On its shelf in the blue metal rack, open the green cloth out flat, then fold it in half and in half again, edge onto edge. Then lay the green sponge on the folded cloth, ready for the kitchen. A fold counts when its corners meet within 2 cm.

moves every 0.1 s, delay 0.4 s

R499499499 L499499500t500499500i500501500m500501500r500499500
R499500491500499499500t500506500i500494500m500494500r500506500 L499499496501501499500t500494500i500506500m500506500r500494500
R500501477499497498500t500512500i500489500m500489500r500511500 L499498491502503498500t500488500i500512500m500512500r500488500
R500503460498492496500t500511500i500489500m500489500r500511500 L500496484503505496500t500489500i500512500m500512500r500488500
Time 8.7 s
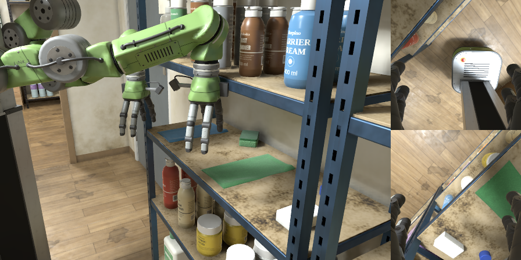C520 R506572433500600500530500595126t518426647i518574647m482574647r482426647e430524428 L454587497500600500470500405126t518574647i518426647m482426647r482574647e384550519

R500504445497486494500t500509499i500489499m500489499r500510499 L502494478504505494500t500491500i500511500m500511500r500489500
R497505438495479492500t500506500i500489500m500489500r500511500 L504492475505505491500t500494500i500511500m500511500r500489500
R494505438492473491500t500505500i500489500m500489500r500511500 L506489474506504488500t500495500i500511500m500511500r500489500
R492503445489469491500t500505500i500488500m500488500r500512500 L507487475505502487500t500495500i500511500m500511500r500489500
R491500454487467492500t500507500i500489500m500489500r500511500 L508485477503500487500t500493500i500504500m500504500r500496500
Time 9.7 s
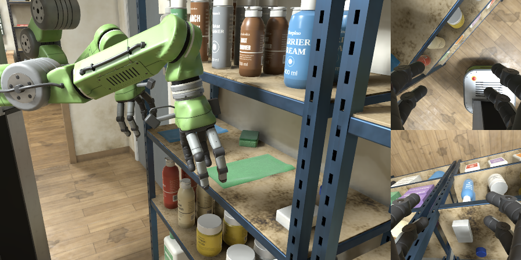C520 R504574390525596487465521591079t518449647i518544647m482544647r482456647e416537412 L460578479528595512465522409084t518551647i518452647m482452647r482548647e391553517

R491486498478464497500t500510500i500489500m500489500r500511500e475511506 L512478489497493485500t500498499i500495500m500495500r500505500e504502494
R492482504476465497500t500512500i500494500m500494500r500506500 L513477491497493485500t500497500
R492480508474465498500t500512500i500496500m500496500r500504500 L514475492496492485500i500498500m500498500r500502500
R492478512473465498500t500502499i500497499m500497499r500503499 L514474495495492485500t500499500
R492476515472465498500t500507498i500486496m500486496r500514496 L513474496495491485500
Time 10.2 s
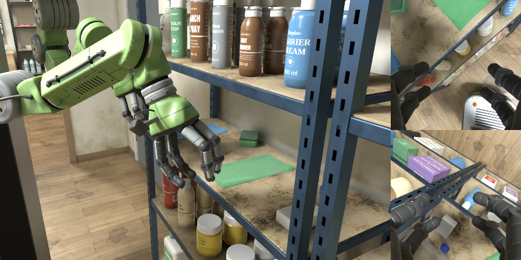C520 R500569382545586477422551538048t518463647i518527647m482527647r482473647e402543413 L467568471551585515481528406076t518548647i518456647m482456647r482544647e394555513

R491474518471466498500t500503500i500499500m500499500r500501500 L513473497494491485500
R491471520470468498500i500503501m500503501 L513471498493491485500
R490469522469469498500t500499500i500504501m500504501r500496501 L512471500493491485500
R489466523467470497500t500502501i500503501m500503501r500497501 L511470501493491485500
R488466523468472497500t500502500 L510471501493491485500
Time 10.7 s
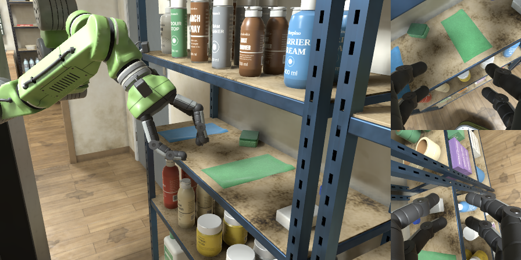C520 R497556389565571473426552457025t518475646i518516645m482516645r482483645e388547418 L476553468570569518504521402075t518545647i518455647m482455647r482545647e397556507

R488469521471477497500i500502500 L508474501494493487500
R491476515478483498500i500501500m500501500r500499500 L505480501495495490500
R494483510485489498500 L503487501497496493500
R496491506492494499500e496500501 L502493501498498496500e504506493
hold
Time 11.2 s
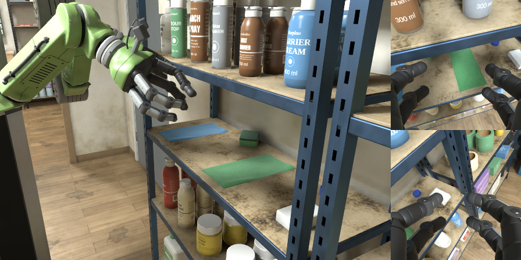C520 R491539400582552476464513408029t518477647i518522647m482522647r482478647e375548422 L482538468583552522523505403075t518545647i518455647m482455647r482545647e400557502

hold
hold
hold
L498499500
hold
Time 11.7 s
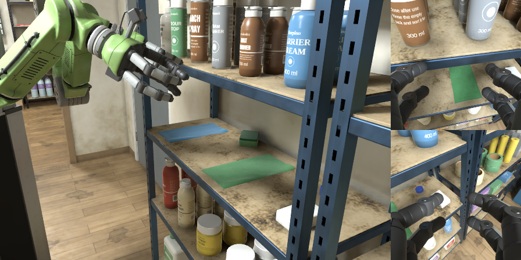C520 R490534403585547478475500403030t518477646i518523647m482523647r482477647e373548422 L484534468585547523527500404075t518545647i518455647m482455647r482545647e401558500

R498498501
hold
hold
hold
R499501501 L499501501
R499504501e501507500 L499505501e500505500
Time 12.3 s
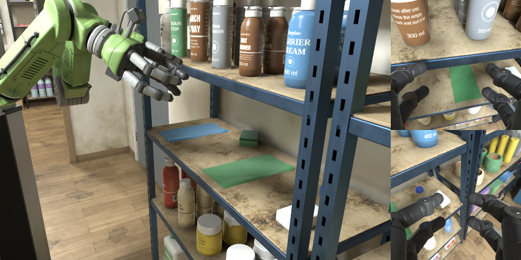C520 R490534403585547478475500403030t518477646i518523647m482523647r482477647e373548422 L484534468585547523527500404075t518545647i518455647m482455647r482545647e401558500

R499509500e502513500 L499509501e500510500
R499514500e501517500 L499514501e501515499
R499519500e500519500 L499518500e500519499
R499523501e499522500 L499523500e500522500
R499526501e498525500 L499526501e499525502
R499526501e499525500 L499526501e499525502
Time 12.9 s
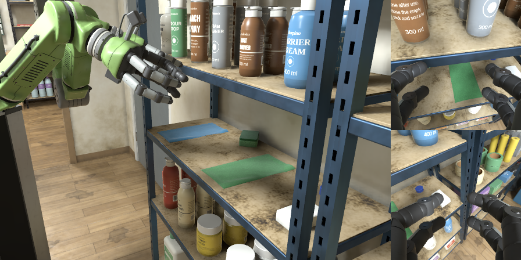C520 R490537403585547478475500403030t518477646i518523647m482523647r482477647e373553422 L484537468585547523527500404075t518545647i518455647m482455647r482545647e401562500

R499525501e499525500 L499525501e500524501
R499524500e500524500 L499524500e500524500
R499522500e500523500 L499522500e500523499
R499521500e500522500 L499521501e500522500
R499519501e501521500 L499520501e500521500
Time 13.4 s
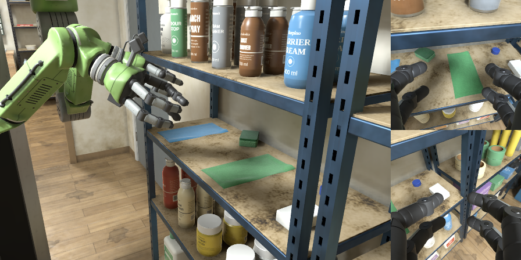C520 R490550403585547478475500403030t518477646i518523647m482523647r482477647e373565422 L484550468585547523527500404075t518545647i518455647m482455647r482545647e401575501

R499520501e500521500 L499521501e500521500
R499519501e500521500 L499520500e501521499
R499520500e500521500 L499520500e501521499
R499521500e500522500 L499521501e500521500
R499522500e500522500 L499522501e500522500
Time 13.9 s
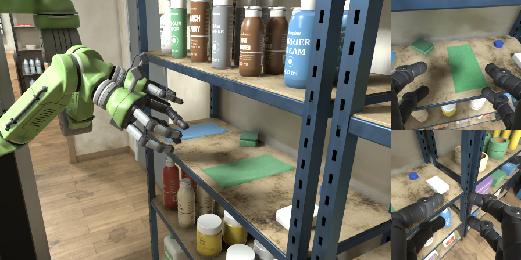C520 R490562403585547478475500403030t518477646i518523647m482523647r482477647e373577422 L484562468585547523527500404075t518545647i518455647m482455647r482545647e401587501

R499520501e500522500 L499521501e500522499
R499519501e501521500 L499520500e501521499
R499521501e500522500 L499520500e500521500
R500521500e500522500 L499521500e500521500
R500520500e500521500 L499520501e500521500
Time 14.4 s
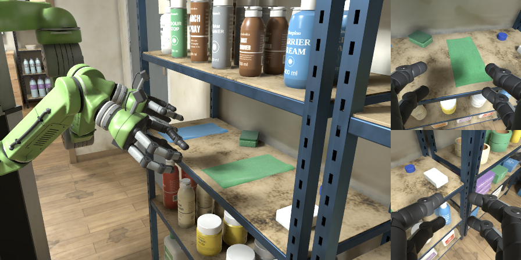C520 R490574403585547478475500403030t518477646i518523647m482523647r482477647e373589422 L484574468585547523527500404075t518545647i518455647m482455647r482545647e401599501

R499519500e500520500 L499519501e500520500
R499519501e499520500 L499519501e500520500
R499519501e500520500 L499519500e501520499
R499516501e501519500 L500516500e501518498
R499511500e502515500 L500511500e502514497
